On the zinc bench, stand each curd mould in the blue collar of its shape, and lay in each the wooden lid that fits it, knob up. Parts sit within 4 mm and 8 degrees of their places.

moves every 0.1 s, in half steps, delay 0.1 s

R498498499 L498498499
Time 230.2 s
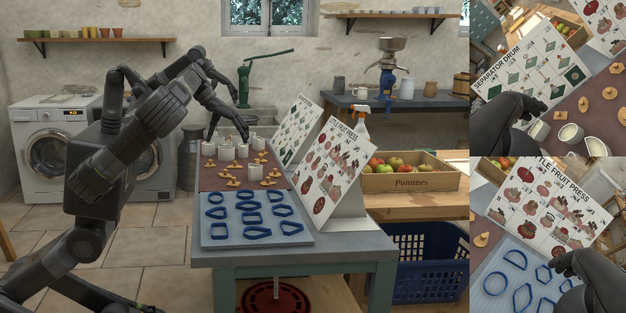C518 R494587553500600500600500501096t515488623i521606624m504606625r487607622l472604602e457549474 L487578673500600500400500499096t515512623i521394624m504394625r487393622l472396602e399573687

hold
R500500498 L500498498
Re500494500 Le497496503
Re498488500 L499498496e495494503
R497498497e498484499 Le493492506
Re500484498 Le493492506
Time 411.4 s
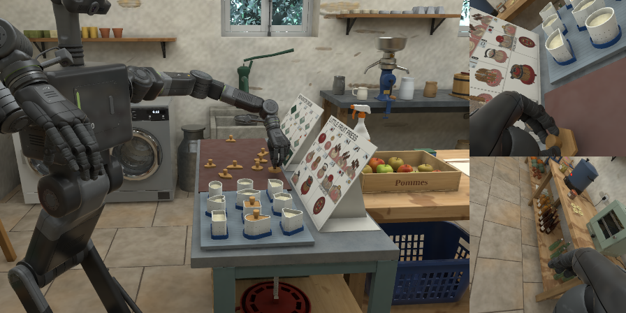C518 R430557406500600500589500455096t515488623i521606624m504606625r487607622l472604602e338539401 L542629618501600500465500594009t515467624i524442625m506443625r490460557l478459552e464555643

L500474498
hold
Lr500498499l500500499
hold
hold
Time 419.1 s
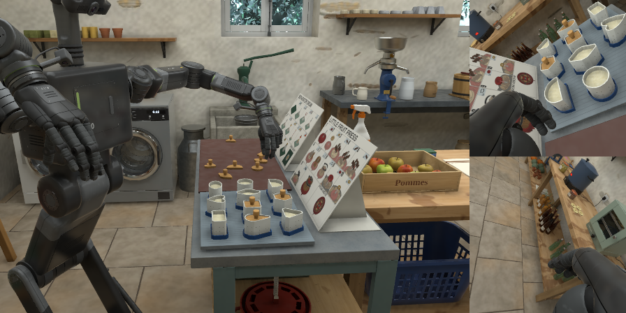C518 R430557406500600500589500455096t515488623i521606624m504606625r487607622l472604602e338539401 L530614602501600499470501595032t515477624i524429625m506430626r490459566l479460559e455546649

L485502613502500501500
L485506613
L485516605502498500500
L487528596
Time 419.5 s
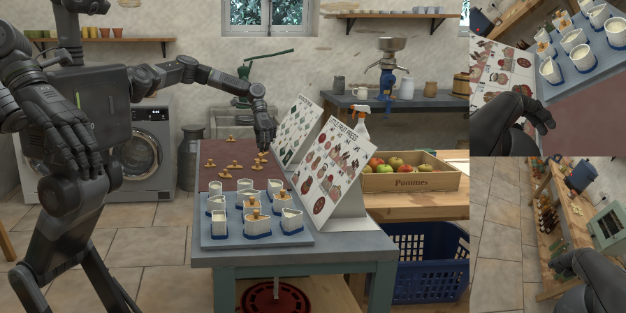C518 R430557406500600500589500455096t515488623i521606624m504606625r487607622l472604602e338539401 L526616625501600500470501595032t515477624i524429625m506430626r490459566l479460559e450542651

L489542577
L494552551
L496552526
L500544508
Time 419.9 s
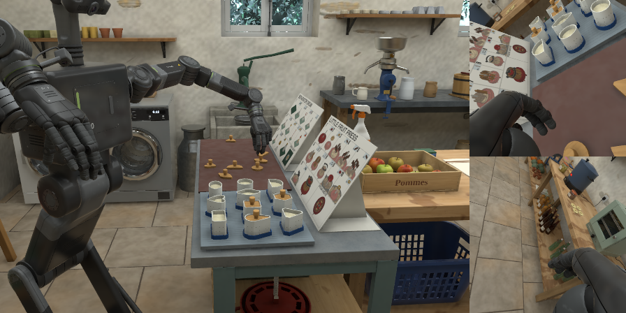C518 R430557406500600500589500455096t515488623i521606624m504606625r487607622l472604602e338539401 L525626637501600500469501595032t515477624i524429625m506430626r490459566l479460559e453545650

L500528500
L500512498
hold
hold
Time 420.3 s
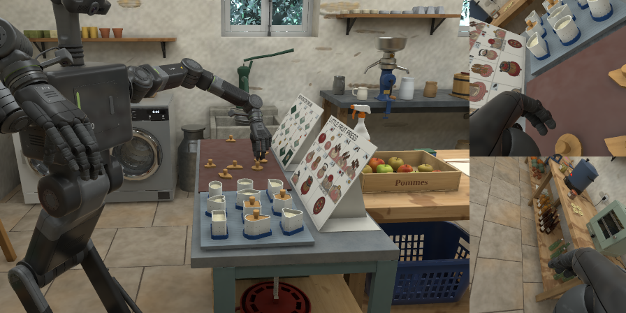C518 R430557406500600500589500455096t515488623i521606624m504606625r487607622l472604602e338539401 L525630637501600500469500595032t515477624i524429625m506430626r490459566l479460559e454546650

hold
hold
hold
L501498498
L503498495
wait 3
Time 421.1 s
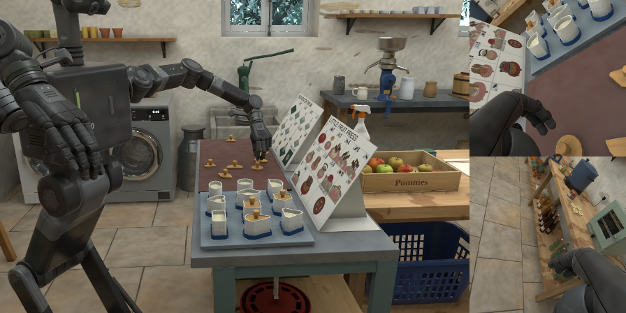C518 R430557406500600500589500455096t515488623i521606624m504606625r487607622l472604602e338539401 L525630637501600500469500595032t515477624i524429625m506430626r490459566l479460559e454546650

L500504500
L499510502
L499520502
L499524502t500497501i500503500m500503500
L500524500t500492501i500509500m500509500
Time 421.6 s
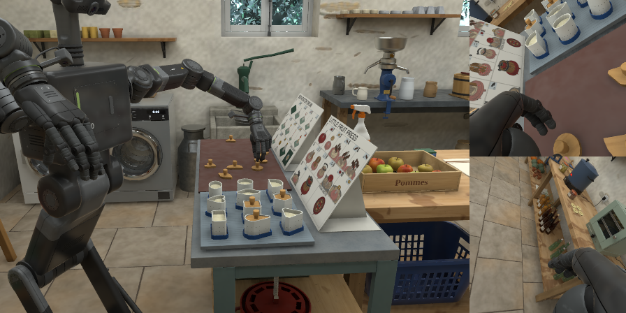C518 R430557406500600500589500455096t515488623i521606624m504606625r487607622l472604602e338539401 L525633638501600500469500595031t515476624i524430625m506430626r490459566l479460559e455548649

L501522498t500488500i500512500m500513500
L501516498t501497499i500502499m500502499
L500512500t501492498i499503499m500503498r500500499
Lt500501500i500504500m500501500r500500501
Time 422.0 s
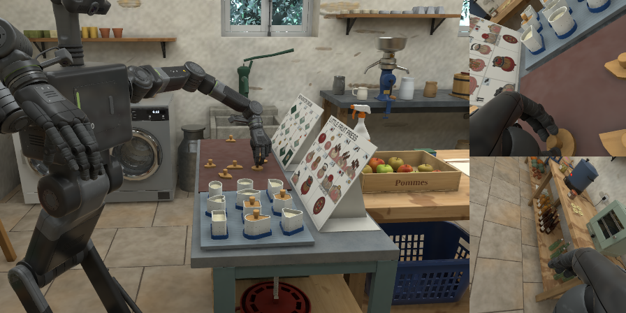C518 R430557406500600500589500455096t515488623i521606624m504606625r487607622l472604602e338539401 L525637638501600500469500595015t515468624i524438625m506438625r490459566l479460559e457550648

Lt500496499i500504500m500504500r500501500
Lt501492498i499505499m500505499r500500497l500500498
Lt501486495i499505498m500506497r500500497
Lr500500497l501500497
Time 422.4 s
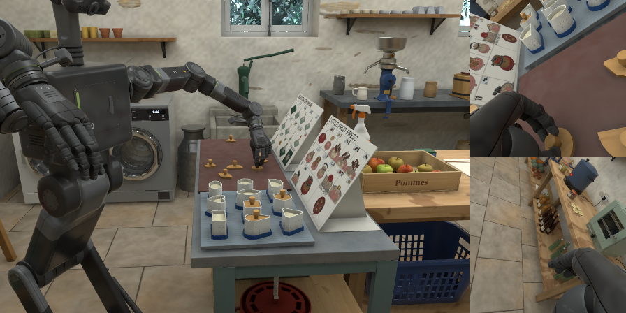C518 R430557406500600500589500455096t515488623i521606624m504606625r487607622l472604602e338539401 L525638638501600500469500595011t515466624i524441625m506441625r490460564l479460558e457550648

Lt501487496i499506498m499506498r500500497
Lm499507498l501500498
L500496498r500500497l500500498
L500488498l500500498
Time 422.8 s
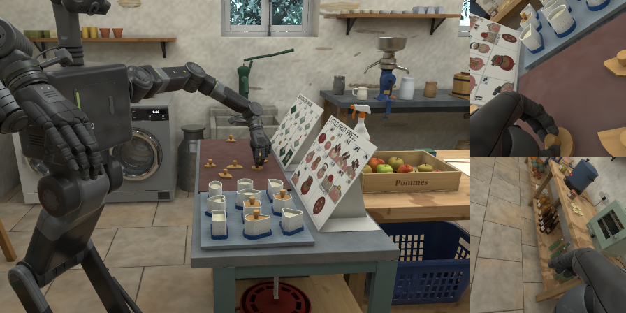C518 R430557406500600500589500455096t515488623i521606624m504606625r487607622l472604602e338539401 L525638638501600500469500595009t515465624i524440625m506441625r490460561l479460555e457550648

L501478498m500506497r500499497l500500498
L501464498
L500454498r500499498l500499498
L500452498
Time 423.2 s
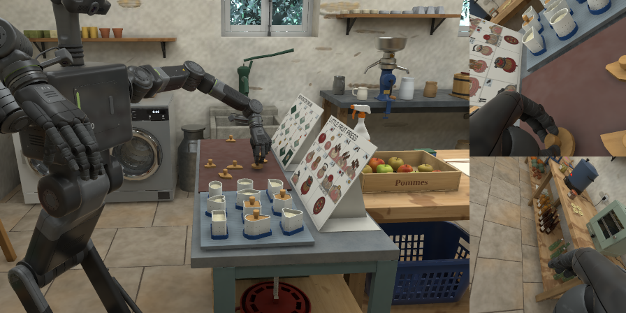C518 R430557406500600500589500455096t515488623i521606624m504606625r487607622l472604602e338539401 L525631638501600500469500595009t515465624i524440625m506441625r490459558l479460552e455547649

L500458498
L501474498r499499499l500499499
hold
hold
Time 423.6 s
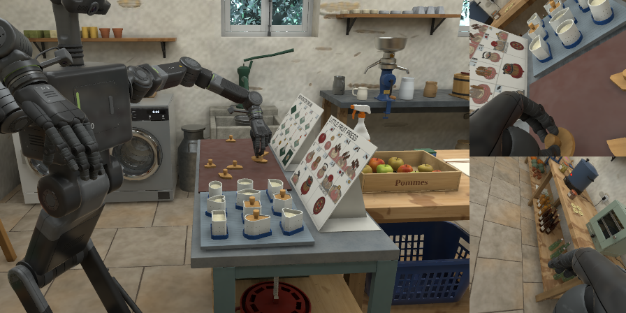C518 R430557406500600500589500455096t515488623i521606624m504606625r487607622l472604602e338539401 L525626638501600500469500595009t515465624i524440625m506441625r490459557l478459551e453545650

L501498498r500498499
hold
L497490488
L495480472
L490468451500502500500e480488511
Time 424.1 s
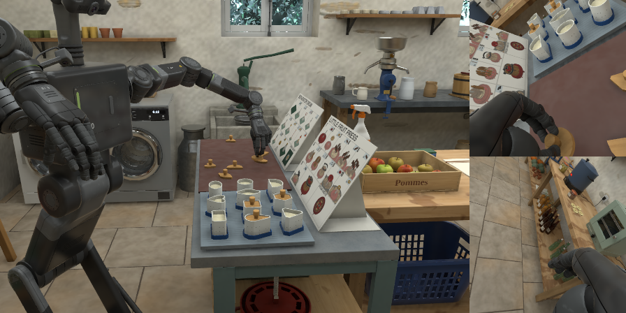C518 R430557406500600500589500455096t515488623i521606624m504606625r487607622l472604602e338539401 L525625637501600500469500595009t515465624i524440625m506441625r490457556l478458551e452544651

L487458431500504500500
L485452415500504500500
L480454404498504500500
L479460394498504500500
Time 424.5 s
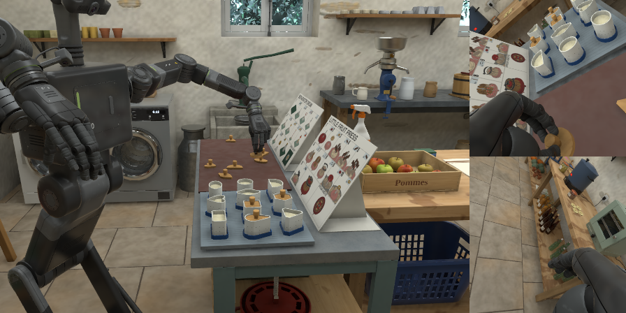C518 R430557406500600500589500455096t515488623i521606624m504606625r487607622l472604602e338539401 L522617622501600500472500596009t515465624i524440625m506441625r490457556l478458551e447540653

L479468392498504500500
L480476388498506499500
L479486386498506499500
L477494386498506499500
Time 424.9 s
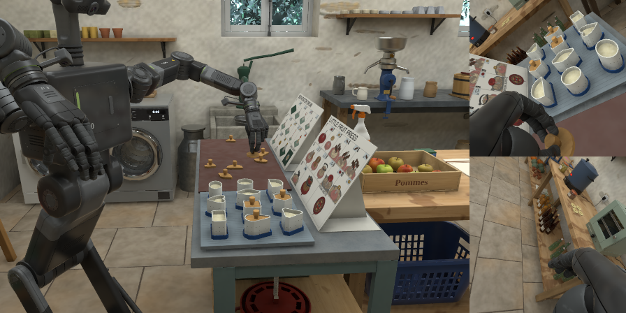C518 R430557406500600500589500455096t515488623i521606624m504606625r487607622l472604602e338539401 L517611600501600499475501597009t515465624i524440625m506441625r490457556l478458551e447539652

L477500386496504501500
L479504392498504500500
L480510396498504500500
L483516409498504500500
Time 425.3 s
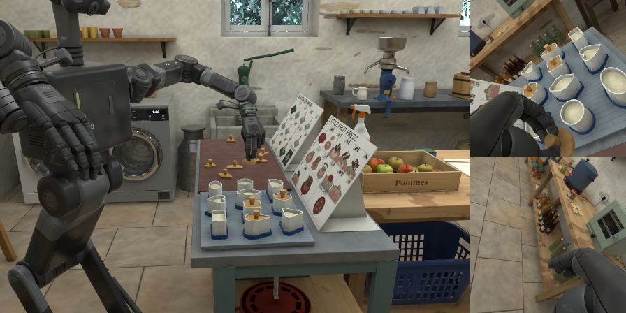C518 R430557406500600500589500455096t515488623i521606624m504606625r487607622l472604602e338539401 L513612578501600498478502598009t515465624i524440625m506441625r490457556l478458551e454545650

L486526427500504500500
L492532451
L496534476
L499526494
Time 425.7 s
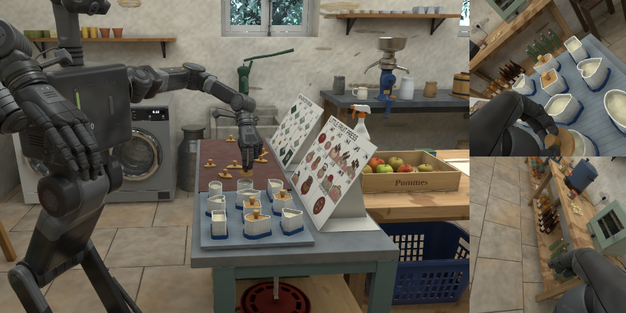C518 R430557406500600500589500455096t515488623i521606624m504606625r487607622l472604602e338539401 L510617565501600498480502598009t515465624i524440625m506441625r490457556l478458551e460550646

L500512500
hold
hold
hold
hold
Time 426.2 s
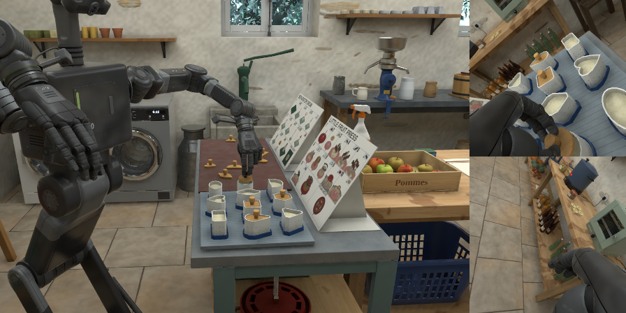C518 R430557406500600500589500455096t515488623i521606624m504606625r487607622l472604602e338539401 L510620564501600498480502598009t515465624i524440625m506441625r490457556l478458551e460551646

hold
L500500502t501489497i498507498m500507497
hold
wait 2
L500498500499500502500
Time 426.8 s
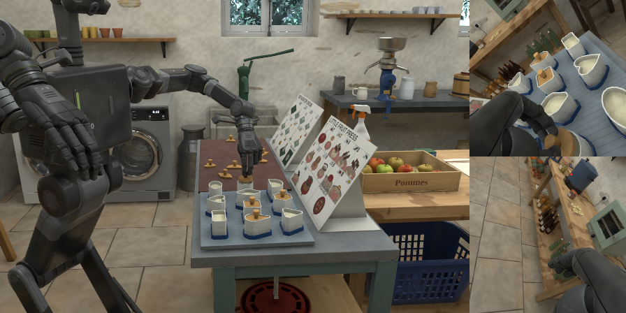C518 R430557406500600500589500455096t515488623i521606624m504606625r487607622l472604602e338539401 L510620565501600498480502598010t515466624i523441625m506442625r490457556l478458551e460551646

L500498502
L501502504
L501504504500500502500
L500510502
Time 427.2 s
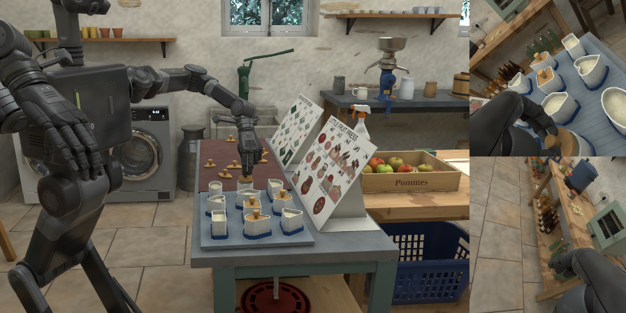C518 R430557406500600500589500455096t515488623i521606624m504606625r487607622l472604602e338539401 L510620565500600497480503598010t515466624i523441625m506442625r490457556l478458551e460551646

L500512500
L500516498
L500514498
L500514500
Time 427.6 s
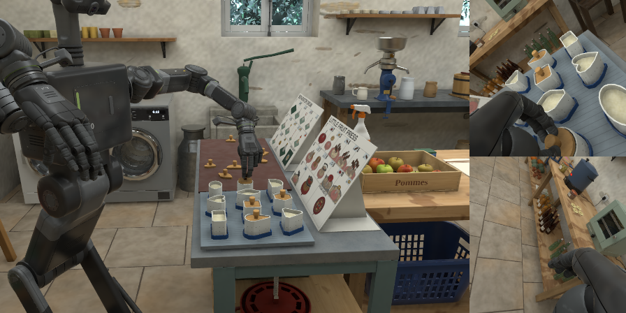C518 R430557406500600500589500455096t515488623i521606624m504606625r487607622l472604602e338539401 L510623565499600497480503598010t515466624i523441625m506442625r490457556l478458551e460552646

L500510500
hold
hold
hold
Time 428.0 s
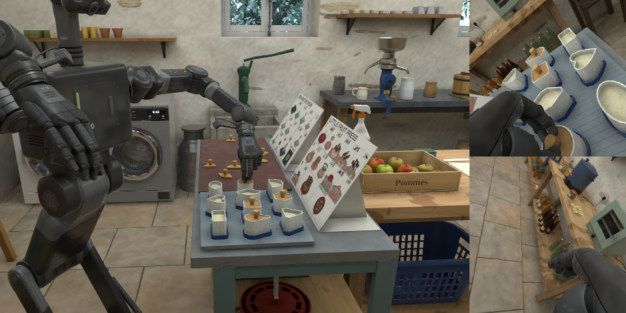C518 R430557406500600500589500455096t515488623i521606624m504606625r487607622l472604602e338539401 L510625565499600497480503598010t515466624i523441625m506442625r490457556l478458551e460552646

L502500500t500494499i500503499m500503499
Lt500499500i500500501m500501500
Lt500501500i500499500m500499500
Lt500501500i499498500m500498500
L500500500t500502499i500498499m500497499
Lt500503500i500497500m500497500
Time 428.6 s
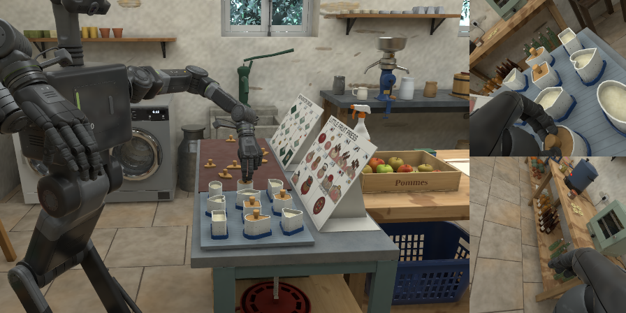C518 R430557406500600500589500455096t515488623i521606624m504606625r487607622l472604602e338539401 L510625565499600497480503598014t515468624i523438626m506439625r490457556l478458551e460552646

Li500498500
Lt500501500i500498500m500498500r500501502l500501501
L500488500t500503500i500497500m500496500r500502506l501502505
L500470500m500496500r500501504l500501504
L495454514500506500500r500503504l500501503
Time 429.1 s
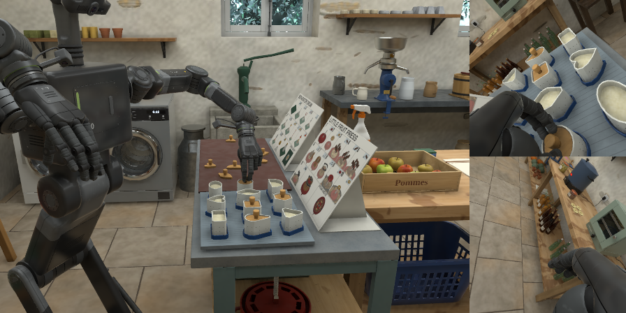C518 R430557406500600500589500455096t515488623i521606624m504606625r487607622l472604602e338539401 L510624565499600497480503598022t515472624i523435626m506435625r490458560l478460554e460551646

L486452541500514500500r500502504l500500502
L474462570500524500500t500504500i501495500m500496500
L465476591502530500500m500496500l501500502
L461488601502534500500r500500502
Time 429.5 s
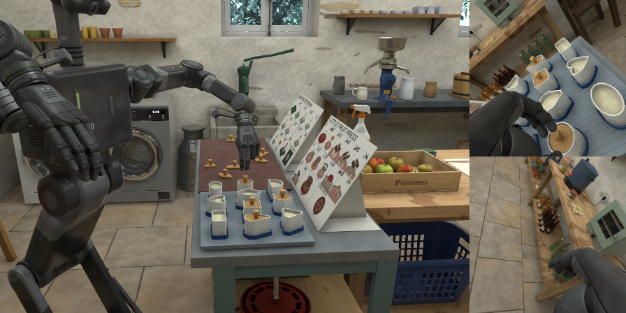C518 R430557406500600500589500455096t515488623i521606624m504606625r487607622l472604602e338539401 L506615575499600497492502600028t515475624i524431626m506431625r490460564l478460557e452543650

L462494604502536500500t500502500i500499500l500500502e451466519
L462502602502536500500r500499501l500500502
L462510602504534499500r500499501
L463520598504532499500
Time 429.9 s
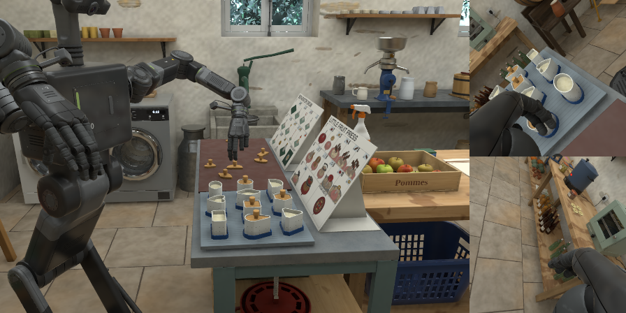C518 R430557406500600500589500455096t515488623i521606624m504606625r487607622l472604602e338539401 L498615596501600499516501599033t515477624i524429626m506429625r490460566l478460559e443536654

L469532588502530500500
L476544568500524502500
L486552541500516502500
L493550520
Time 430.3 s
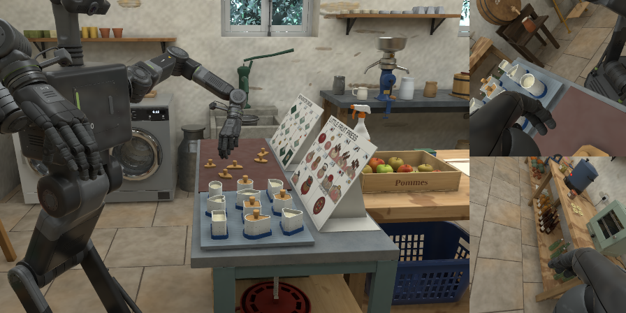C518 R430557406500600500589500455096t515488623i521606624m504606625r487607622l472604602e338539401 L492622613501600499534501594033t515477624i524429626m506429625r490460566l478460559e442536654

L498542507502504500500
L500528500
hold
hold
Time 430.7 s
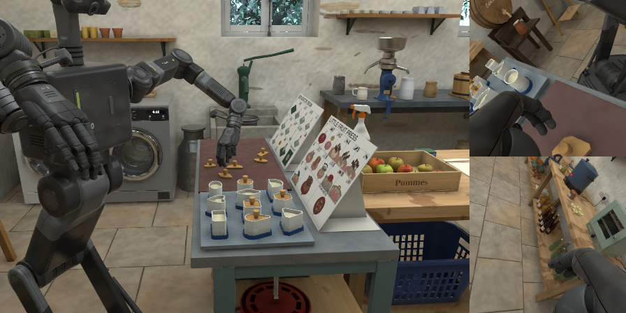C518 R430557406500600500589500455096t515488623i521606624m504606625r487607622l472604602e338539401 L491630615501600499537500593033t515477624i524429626m506429625r490460566l478460559e444538653

hold
hold
L502504501
L503512503
L502520501
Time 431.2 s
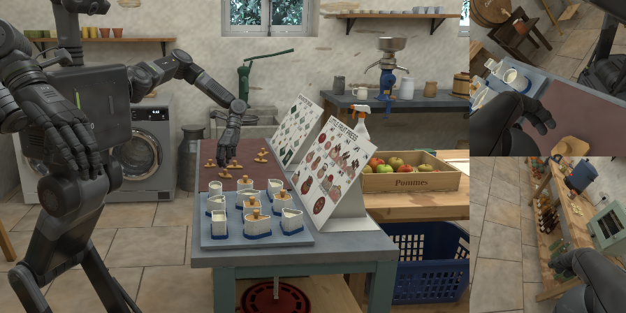C518 R430557406500600500589500455096t515488623i521606624m504606625r487607622l472604602e338539401 L491630615501600500537500593033t515477624i524429626m506429625r490460566l478460559e444538653

L502524500t500498500i500504500m500502500
L500526500t500492500i500509500m500508500
L500522500t500489500i500513500m500512500
L502516500t500489500i500506500m500511500
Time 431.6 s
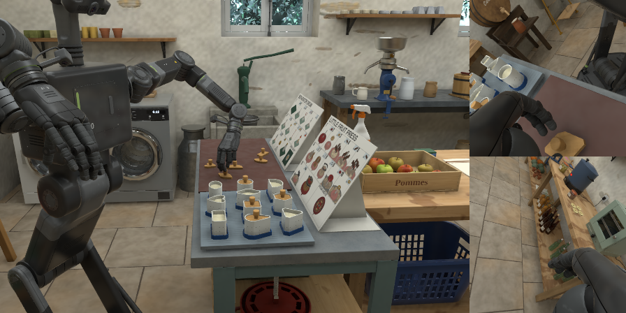C518 R430557406500600500589500455096t515488623i521606624m504606625r487607622l472604602e338539401 L491635616501600500537500593023t515473624i524435626m506434625r490460566l478460559e447540653

L501512498t500497500i500506499m500505500
Lt500501500m500500499
Lt501495498i499506498m500502498r500500499l501500499
Lt501488496i498506498m500504498r500500497l501500497
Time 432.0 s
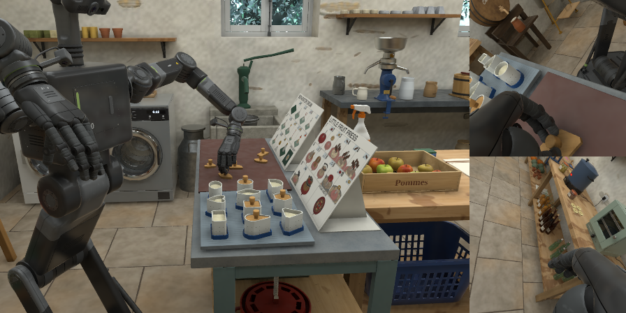C518 R430557406500600500589500455096t515488623i521606624m504606625r487607622l472604602e338539401 L491638615501600500537500593012t515469624i524442625m506441625r490460566l479460559e447541652

Lt501490497i499504499
Li499505499r500500497
Lr500500497l500500498
Ll500500498
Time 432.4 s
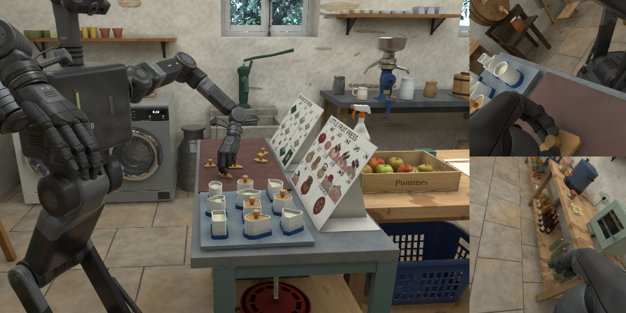C518 R430557406500600500589500455096t515488623i521606624m504606625r487607622l472604602e338539401 L491638616501600500537500593010t515467624i524442626m506442625r490460563l479460556e447541652

Lr500500497l500499498
L502490500
L502478500r500499497l500499498
L500464498
